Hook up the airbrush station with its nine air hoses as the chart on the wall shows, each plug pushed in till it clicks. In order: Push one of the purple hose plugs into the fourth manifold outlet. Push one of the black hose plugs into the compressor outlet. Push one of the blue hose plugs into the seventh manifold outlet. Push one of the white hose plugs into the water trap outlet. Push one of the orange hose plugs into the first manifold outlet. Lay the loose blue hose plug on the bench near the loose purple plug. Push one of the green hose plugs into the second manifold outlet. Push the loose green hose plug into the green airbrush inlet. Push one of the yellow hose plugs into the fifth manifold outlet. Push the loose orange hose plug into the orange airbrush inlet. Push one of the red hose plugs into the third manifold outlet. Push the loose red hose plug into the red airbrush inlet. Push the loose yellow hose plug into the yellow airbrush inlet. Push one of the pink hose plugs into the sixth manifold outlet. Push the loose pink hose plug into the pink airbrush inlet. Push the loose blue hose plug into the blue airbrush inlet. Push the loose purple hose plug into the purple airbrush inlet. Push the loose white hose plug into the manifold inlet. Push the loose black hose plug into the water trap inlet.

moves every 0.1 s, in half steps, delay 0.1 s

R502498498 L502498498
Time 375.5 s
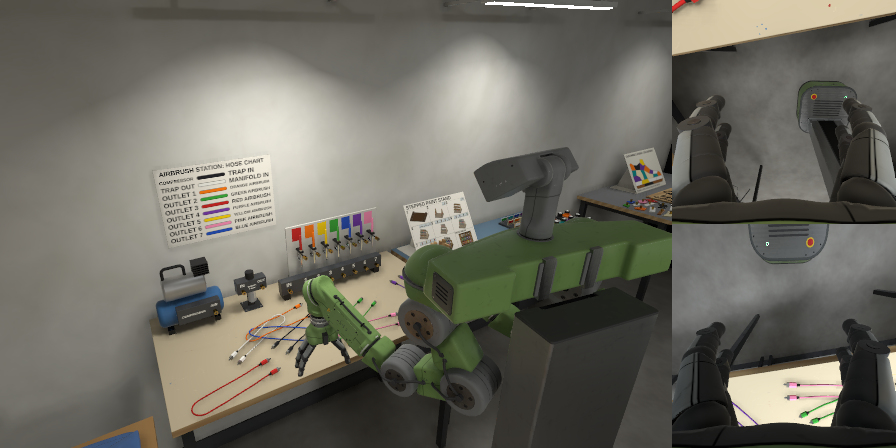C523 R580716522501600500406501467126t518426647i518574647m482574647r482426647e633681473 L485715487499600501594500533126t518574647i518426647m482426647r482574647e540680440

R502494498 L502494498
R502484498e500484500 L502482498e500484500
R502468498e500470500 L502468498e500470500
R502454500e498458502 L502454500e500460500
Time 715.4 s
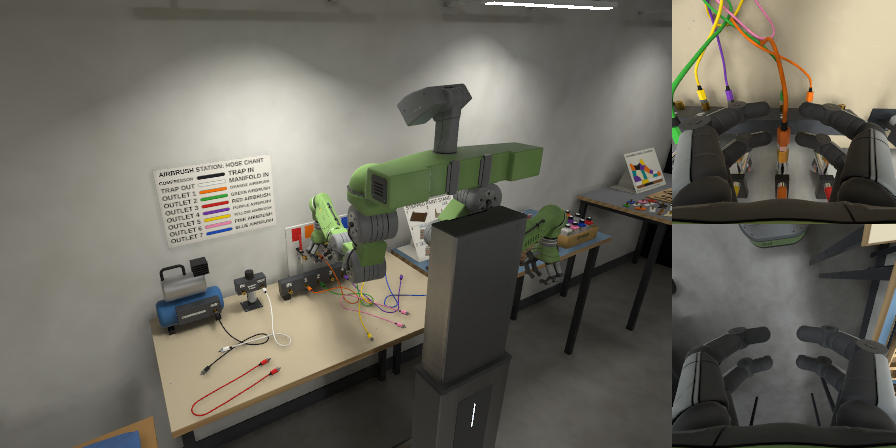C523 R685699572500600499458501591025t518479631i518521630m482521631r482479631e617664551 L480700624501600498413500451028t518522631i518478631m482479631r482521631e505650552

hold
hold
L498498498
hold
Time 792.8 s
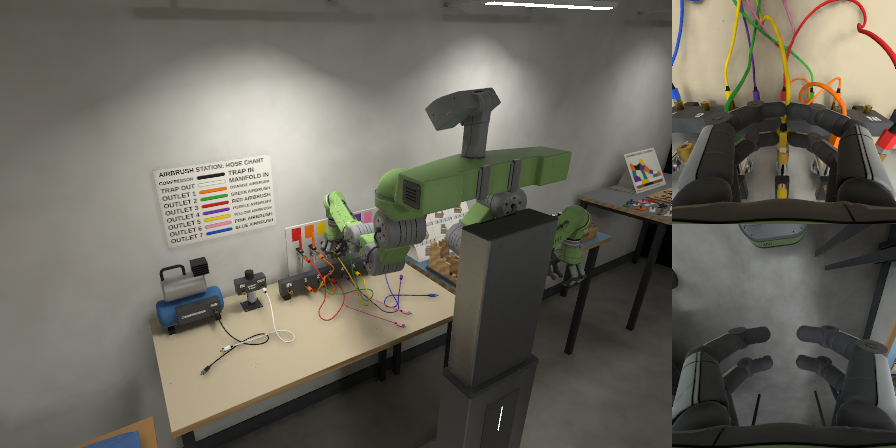C523 R703699569500600499458502591025t518479631i518521630m482521631r482479631e636664547 L494701632501600499413500451000t518508631i518495631m482488630r482512630e520645558

hold
hold
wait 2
L502498492t501486489i500521483m500522485r500479485
L504498490t501499496i500504494m500508494r500493495
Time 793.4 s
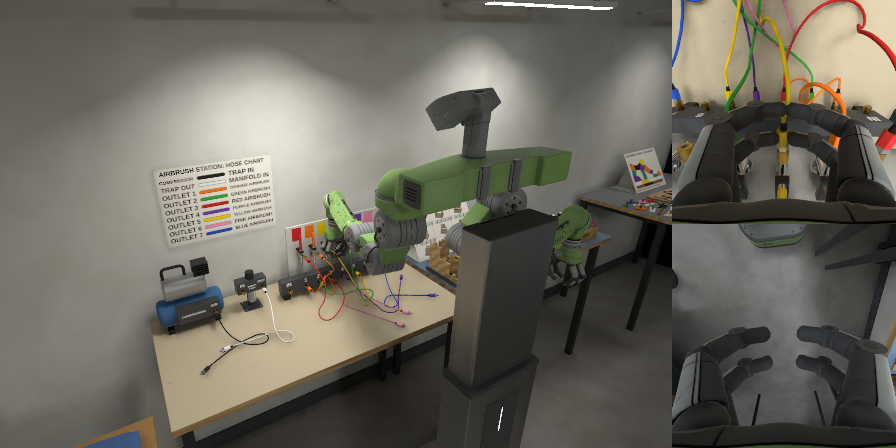C523 R703699568500600499458501591025t518479631i518521630m482521631r482479631e636664547 L494700632501600499413500451000t518508631i518495631m482488631r482512630e519645559

Lt500510500i500488499m500494499r500506500
Lt500512501i500484500m500491500r500509500
Lt500513501i500483501m500490501r500510501
L500498494t500506500i500491501m500494501r500506501
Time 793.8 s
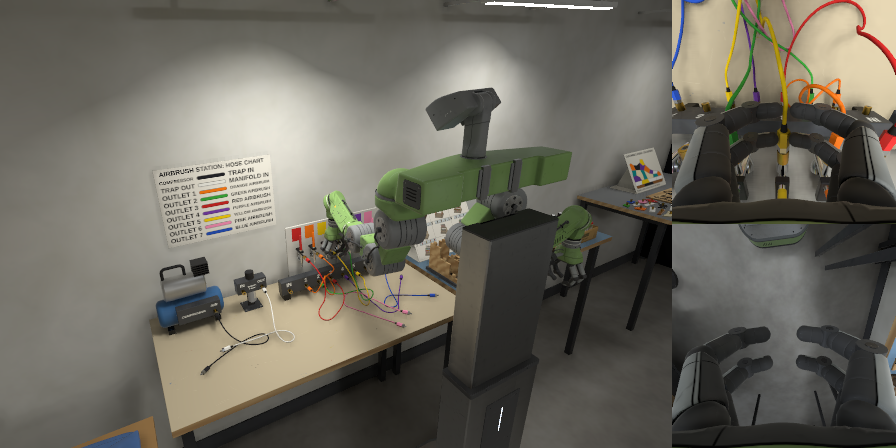C523 R703699568500600499458501591025t518479631i518521630m482521631r482479631e636664547 L494700631501600499413500451012t518516630i518487630m482485629r482515630e520646558

Lt500501499i500497500
Li500501500
Lt500499500m500501500r500499500
hold
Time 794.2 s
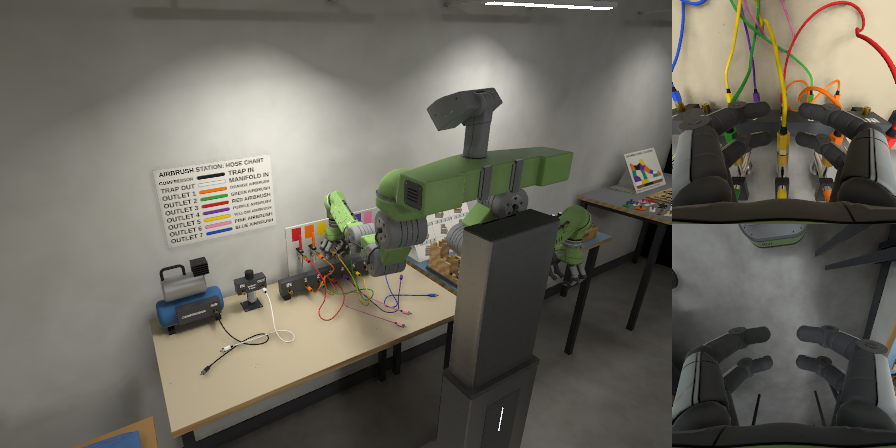C523 R703699568500600499458501591025t518479631i518521630m482521631r482479631e636664547 L494700631501600499413500451027t518521630i518479631m482479630r482521631e520646558

L500498498
hold
L500496498
L500492498
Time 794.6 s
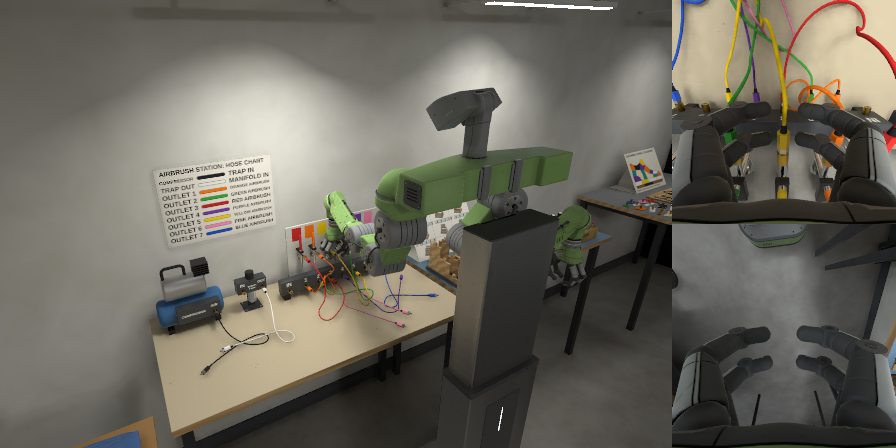C523 R703699568500600499458501591025t518479631i518521630m482521631r482479631e636664547 L494701631501600499413500451025t518521630i518479630m482480630r482520630e520646558

L502484492
L504472486
L513464472500504500500
L523460458500512500500
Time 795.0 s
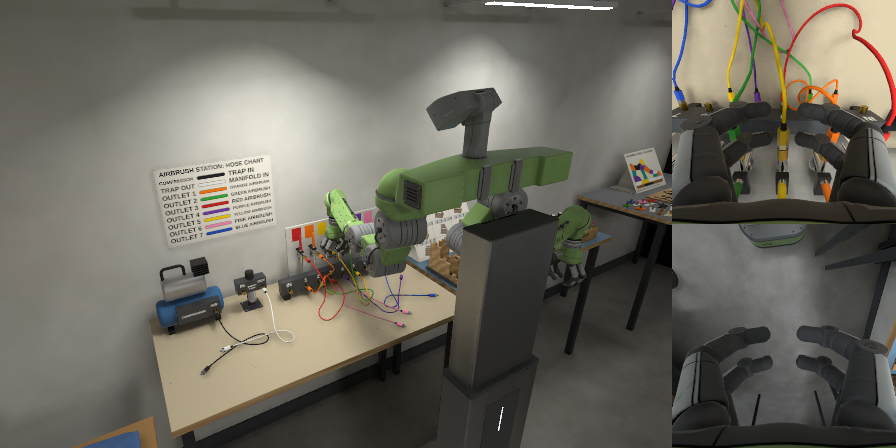C523 R703699568500600499458501591025t518479631i518521630m482521631r482479631e636664547 L495697630501600499413500451025t518521630i518479630m482480630r482520630e520645557

L537472443498534500500
L551490433498556500500
L563514427498576498500
L573532427498588498500
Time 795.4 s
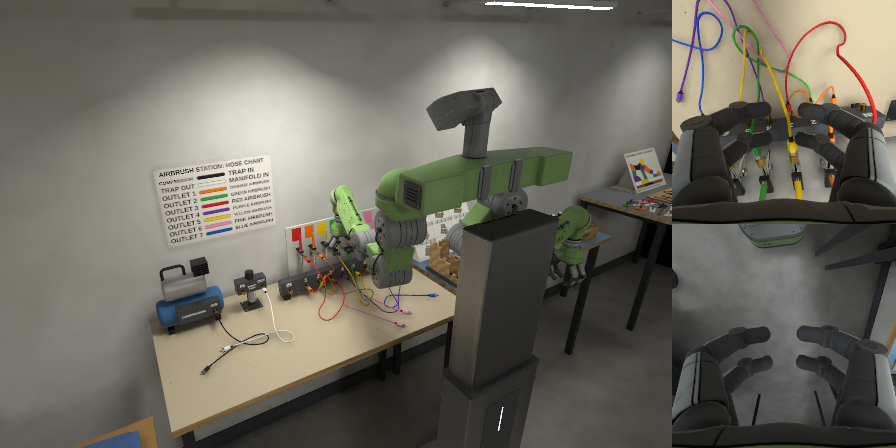C523 R703699568500600499458501591025t518479631i518521630m482521631r482479631e636664547 L504692617500600500402500480025t518521630i518479630m482480630r482520630e527651543

L577542428496592500500
L577544430496594500500e539542427
L577544430498594498500e535534427
L579544430498594498500
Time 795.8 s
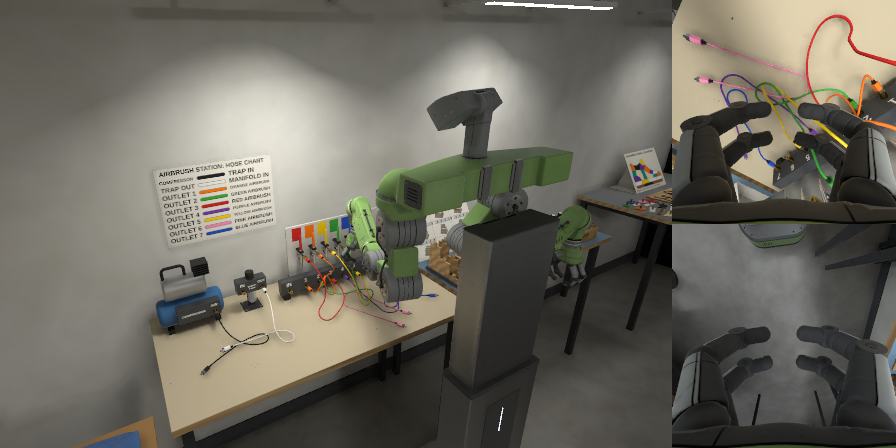C523 R703699568500600499458501591025t518479631i518521630m482521631r482479631e636664547 L519699604499600499408499538025t518521630i518479630m482480630r482520630e534659531

L579544428498594500500
L577544428498594500500
L577546428498594498500
L575544429498594498500
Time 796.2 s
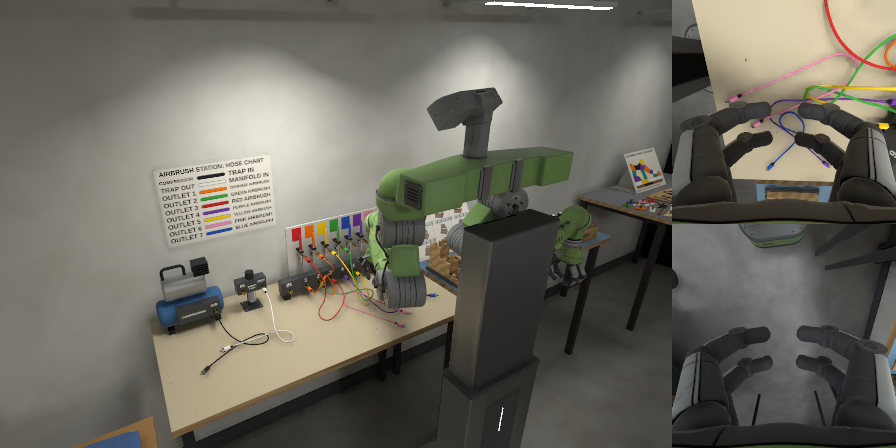C523 R704699568500600499458501591025t518479631i518521630m482521631r482479631e636664547 L535708589498600500454499589025t518521630i518479630m482480630r482520630e540668515

L575542431498590498500
L573540435498584498500
L557534447498568500500
L537524465498546500500
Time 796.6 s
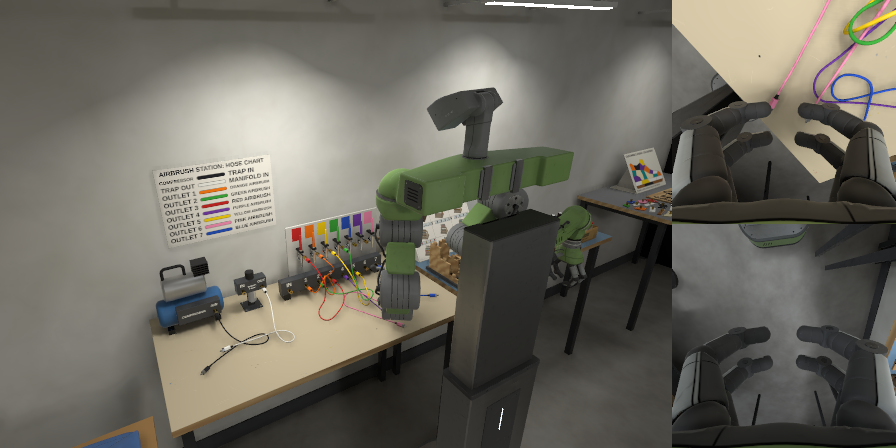C523 R704699568500600499458501591025t518479631i518521630m482521631r482479631e636664547 L552717575498600501519499598025t518521630i518479630m482480630r482520630e542676501

L520512480498524498500
hold
L500500498500502498500
hold
